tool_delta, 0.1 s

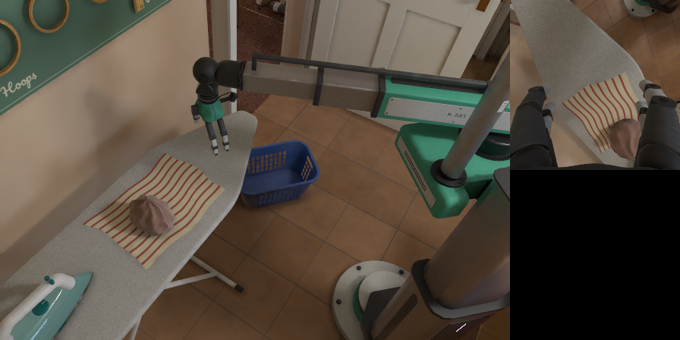R -106 998 920, 0 100 0, 47 0 -88, 126, tips 18 -74 147, 18 74 147, -18 74 147, -18 -74 147. Camera 2054, 3 79 61, 100 -3 0

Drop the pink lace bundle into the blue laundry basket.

R483533500500500490500t500500500r500500500
